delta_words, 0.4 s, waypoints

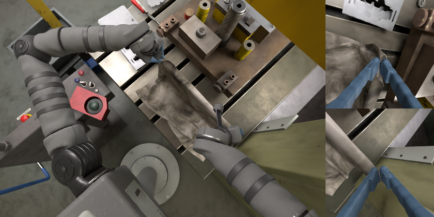R 269 709 51, 57 80 20, 79 -59 15, 2. L -13 750 365, 23 95 21, 64 -30 70, 2. Camera 947, 0 98 19, 100 0 0

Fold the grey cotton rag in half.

R left 35 down 35 near 35 tipnear 3 ccw 4 tipleft 11 open 2 L left 36 down 29 near 33 tipnear 12 tipleft 14 close 1
